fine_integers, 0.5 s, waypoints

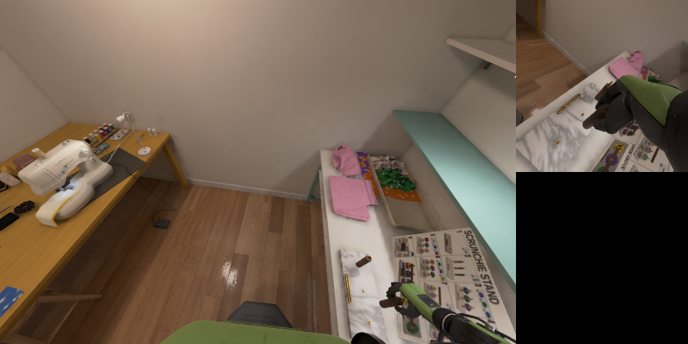R 234 -457 942, -3 5 -100, 99 15 -2, 18, tips 15 28 124, 24 62 126, 6 62 124, -10 41 60. Base. Head 5 48. Camera 129 6 1679, 67 6 -74, 9 -100 0
23414,-45728,94247,-20147,-23434,-310,1838,1470,2835,12439,2374,6160,12616,644,6185,12445,-1000,4127,5965,0,0,0,860,8373

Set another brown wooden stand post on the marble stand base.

28036,-43769,96096,-22055,-22147,-517,327,1567,3378,12289,2374,5760,12416,644,6082,12424,-998,4125,5974,-5,0,1,868,8401
